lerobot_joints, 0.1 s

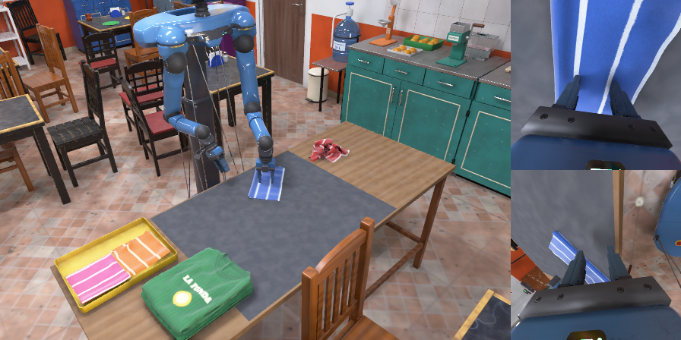R joints 2 -29 129 12 -71 -96, 367 -182 879, 49 18 -85, -87 0 -50, 40. L joints -29 24 67 0 -91 -19, 515 -28 815, 0 0 -100, 74 67 0, 54. Torso joints 721. Base. Camera 1748 -1108 1981, -64 53 -56, 65 76 -3
{"right_j1.pos": 1.9, "right_j2.pos": -28.5, "right_j3.pos": 128.9, "right_j4.pos": 11.7, "right_j5.pos": -71.2, "right_j6.pos": -95.7, "right_grip.pos": 43, "left_j1.pos": -29.2, "left_j2.pos": 24.0, "left_j3.pos": 67.1, "left_j4.pos": 0.2, "left_j5.pos": -91.2, "left_j6.pos": -18.6, "left_grip.pos": 58, "t1.pos": 721.0, "forward.pos": 0.0, "left.pos": 0.0, "turn_left.pos": 0.0}

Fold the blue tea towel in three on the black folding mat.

{"right_j1.pos": 1.9, "right_j2.pos": -28.4, "right_j3.pos": 128.9, "right_j4.pos": 11.7, "right_j5.pos": -71.3, "right_j6.pos": -95.7, "right_grip.pos": 43, "left_j1.pos": -29.0, "left_j2.pos": 24.2, "left_j3.pos": 66.2, "left_j4.pos": 0.2, "left_j5.pos": -90.5, "left_j6.pos": -16.4, "left_grip.pos": 58, "t1.pos": 720.7, "forward.pos": 0.0, "left.pos": 0.0, "turn_left.pos": 0.0}
